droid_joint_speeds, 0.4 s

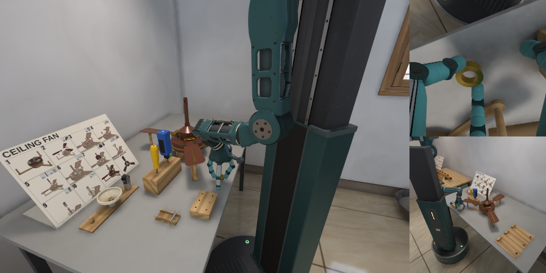R joints 65 -14 94 -36 -97 -63, 97 -183 758, 1 -1 -100, 100 0 1, 65, tips 0 -26 152, 56 33 152, -27 15 155. Torso joints 776. Base. Camera 371 418 1249, -30 -86 -41, -94 34 -3

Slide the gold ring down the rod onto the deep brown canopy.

[-0.01, -0.06, 0.37, -0.03, -0.24, -0.19, 0.66, 0.000, 0.000, 0.000, 0.000, 0.000, 0.000, 0.000, 0.000, 0.000, 0.000, 0.000, 0.000, 0.000]
